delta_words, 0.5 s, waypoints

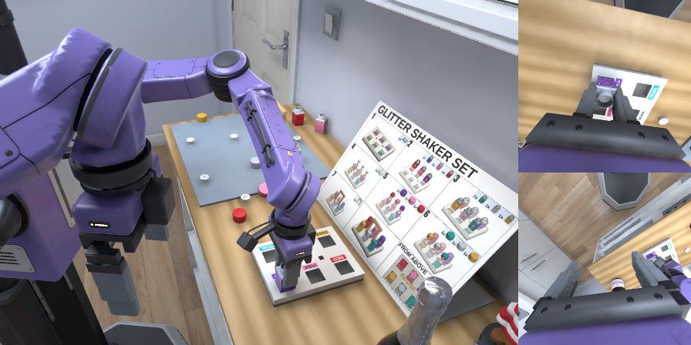R -130 331 279, 0 100 0, 9 0 100, 94. L 57 592 479, -1 100 0, -33 0 94, 31. Base. Camera 654, 0 59 81, 100 -1 0

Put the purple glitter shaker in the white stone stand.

R right 0 L right 1 down 6 tipaway 0 close 31 B500500500
